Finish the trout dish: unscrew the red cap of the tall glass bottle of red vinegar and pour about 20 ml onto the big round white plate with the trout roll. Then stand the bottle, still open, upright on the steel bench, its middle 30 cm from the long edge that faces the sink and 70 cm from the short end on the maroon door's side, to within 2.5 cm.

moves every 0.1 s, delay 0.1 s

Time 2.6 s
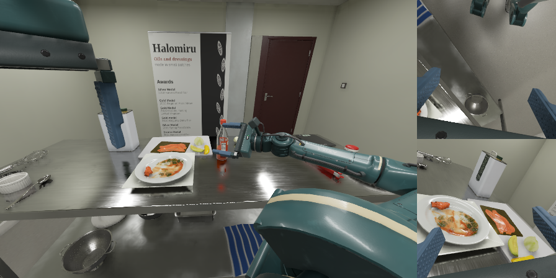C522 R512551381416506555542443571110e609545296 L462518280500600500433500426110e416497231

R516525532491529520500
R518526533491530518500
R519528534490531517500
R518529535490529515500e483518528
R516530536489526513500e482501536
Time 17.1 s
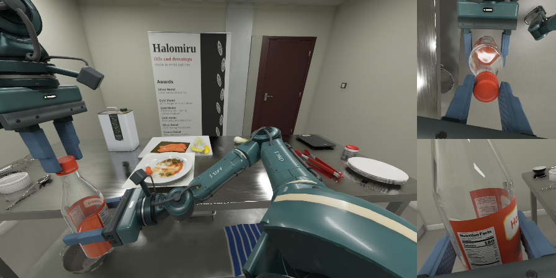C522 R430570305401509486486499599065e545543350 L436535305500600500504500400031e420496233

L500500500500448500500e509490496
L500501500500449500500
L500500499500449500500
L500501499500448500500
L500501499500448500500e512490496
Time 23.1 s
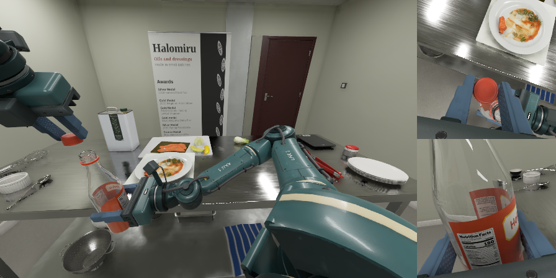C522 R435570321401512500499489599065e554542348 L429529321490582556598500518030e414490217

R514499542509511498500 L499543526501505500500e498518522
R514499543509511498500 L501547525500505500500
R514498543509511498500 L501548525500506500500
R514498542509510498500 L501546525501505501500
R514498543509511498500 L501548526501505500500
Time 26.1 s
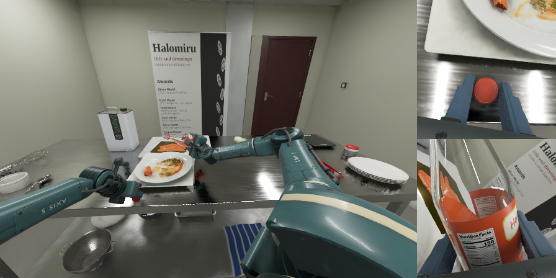C522 R475575431450504587536410525065e560543346 L430606359505582557600500491030e419543254

R500498499
hold
R500498499
hold
hold
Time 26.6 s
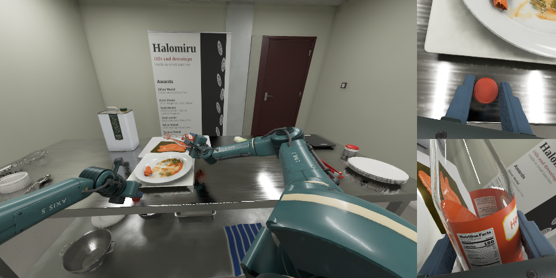C522 R475575431450504587536410525065e560543346 L430606359505582557600500491030e419543254

R500498500501501499500 L500500500500500500520
R500499500502501498500 L500499500
R499500499503500496500 L500495499
R500501499504500494500e502505500 L500489497
R500500499505500494500 L500480495
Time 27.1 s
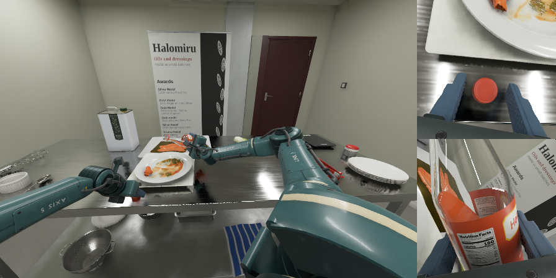C522 R475575431451504587532408522065e559543346 L429605358505582557600500491050e419542254

R501501500505500494500 L500473492
R500501500505500493500 L500470484
R500501499504500493500 L500468475499501500500
R500500499504500494500 L500469465e480460473
R501500499504500494500 L501469457e480457467
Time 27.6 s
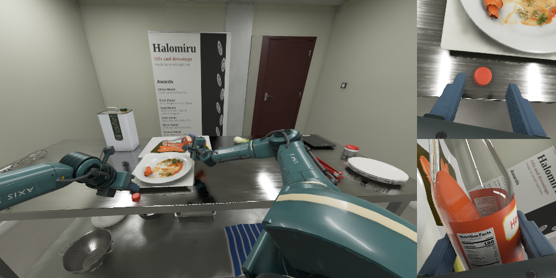C522 R475577431451503587520403514065e559544346 L429590350505582557600500491050e413530248

R501500499503500496500 L502470453e481460462
R500499499502500498500 L502470452e483465460
R500499500 L501472454
R500499500501500499500 L501473457
L501480468
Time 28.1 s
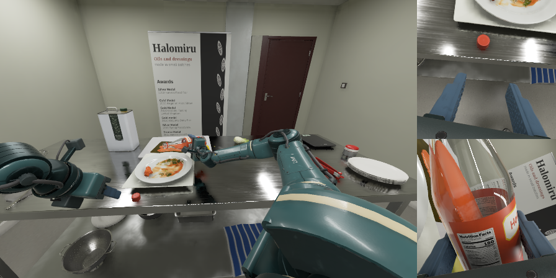C522 R475577431451502587515402510065e559544347 L430574326505582558600500491050e403509228

L501487479
L500494490
hold
hold
hold
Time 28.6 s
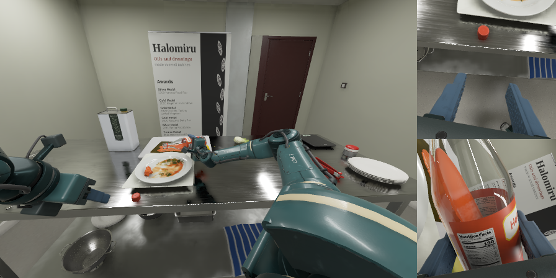C522 R475577431451502587514401510065e559544347 L430569318505582557600500491050e401504218

R500499500501500499500
R500498500502500497500
R500498499503500495500
R500498499504500495500
R501499500504500495500
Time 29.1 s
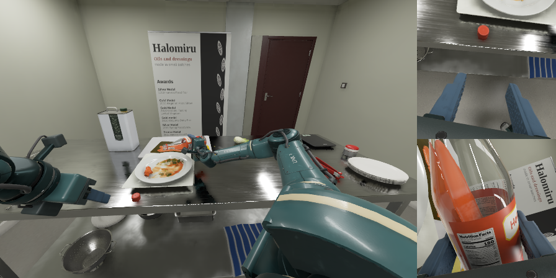C522 R475577431451501587509401507065e559544347 L430569318506582557600500490050e401504218

R500499500504500495500
R500498499503500496500
R500498499502500497500
R500498499502500498500
hold
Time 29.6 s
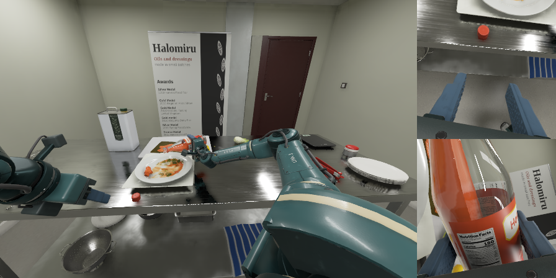C522 R475577431451500587501400501065e558544347 L430569318506582557600500491050e401504219

R500498500501500499500
R500498500
hold
hold
hold
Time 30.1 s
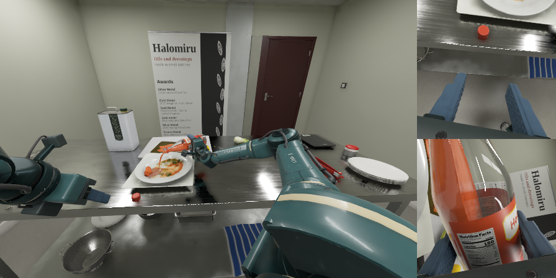C522 R475577431451500587499400500065e558544347 L430569318506582557600500491050e401504218

hold
hold
R500499499498500503500
R500499499496500506500
R500499500495500507500
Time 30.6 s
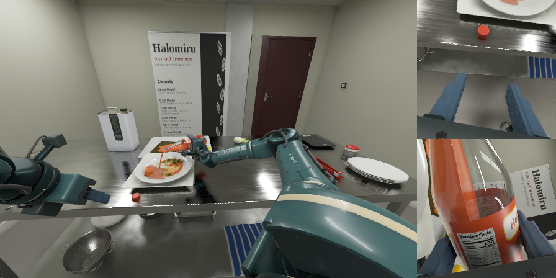C522 R475577431451500587501400501065e558544347 L430569318505582557600500491050e401504218

R500499500495500507500
R501499500496500506500
R501499499497500504500
R500498499498500503500
R500498500499500502500
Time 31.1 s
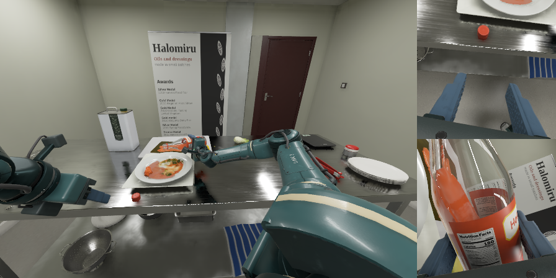C522 R475577431451502587512401509065e559544347 L430569318505582557600500491050e401504218

R500499500
hold
hold
hold
hold
